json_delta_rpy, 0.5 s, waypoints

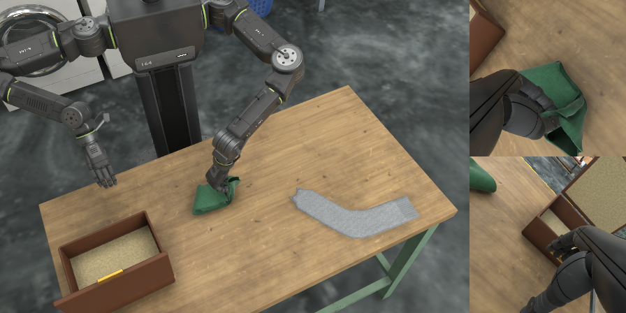R 391 -266 132, 5 1 -100, 98 21 5, 79, tips 12 -6 105, 18 85 105, 3 85 105, -11 86 102, -23 85 87. L 500 72 75, -4 41 -91, -8 91 41, 0, tips 13 -35 103, 18 -46 105, 3 -46 105, -11 -41 102, -24 -43 92. Base. Camera 1287 -103 1309, -57 15 -81, 30 95 -3

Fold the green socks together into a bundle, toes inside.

{"right": {"position": {"x": 0.4, "y": -0.4, "z": 0.3}, "rotation": {"roll": 0.4, "pitch": -0.2, "yaw": 0.3}, "grip": 0.98, "thumb": {"thumb_x": 0.1, "thumb_y": -0.1, "thumb_z": 0.0}, "index": {"index_x": -0.1, "index_y": -0.1, "index_z": 0.0}, "middle": {"middle_x": 0.0, "middle_y": 0.6, "middle_z": 0.0}, "ring": {"ring_x": 0.0, "ring_y": 0.2, "ring_z": 0.0}, "little": {"little_x": 0.1, "little_y": -0.1, "little_z": 0.9}}, "left": {"position": {"x": 2.2, "y": -30.2, "z": -6.8}, "rotation": {"roll": 10.1, "pitch": 0.7, "yaw": 0.6}, "thumb": {"thumb_x": 1.1, "thumb_y": -10.2, "thumb_z": -3.7}, "index": {"index_x": -0.7, "index_y": 7.9, "index_z": -3.0}, "middle": {"middle_x": 0.2, "middle_y": 2.3, "middle_z": -1.0}, "ring": {"ring_x": 0.1, "ring_y": -0.5, "ring_z": -0.2}}, "base": {"forward": 0.0, "left": -0.2, "turn_left": 0.0}}
